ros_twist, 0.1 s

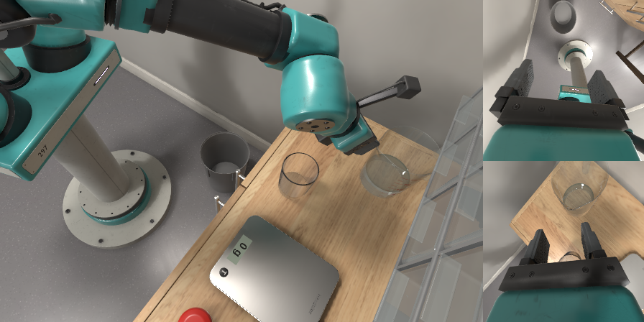R 862 -35 1003, 56 42 -71, 57 -82 -4, 56. L 547 287 1080, 0 0 -100, 0 -100 0, 94. Camera 729 -395 1419, -11 49 -87, 96 28 4

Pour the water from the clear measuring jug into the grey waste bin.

right_twist: {linear: {x: 0.131, y: 0.127, z: -0.036}, angular: {x: 0.02, y: -0.57, z: 0.17}}
right_gripper: {position: 0.052}
left_twist: {linear: {x: 0.000, y: 0.001, z: 0.000}, angular: {x: 0.00, y: 0.00, z: 0.00}}
left_gripper: {position: 0.094}
